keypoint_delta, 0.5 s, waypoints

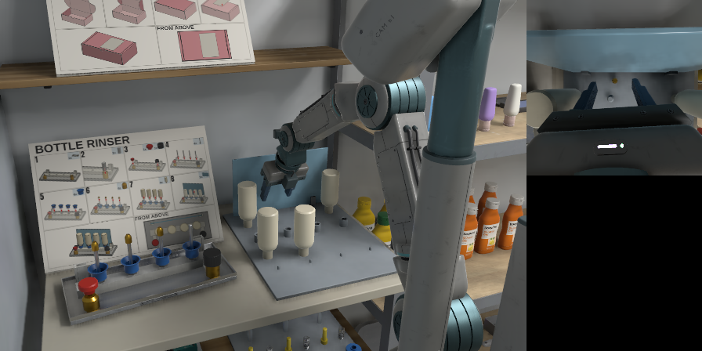R 34 556 1226, -21 87 45, 91 0 42, 64. Base. Camera 633, 0 38 93, 100 0 0

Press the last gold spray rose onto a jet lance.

R498507504500499501499498501 B500500500
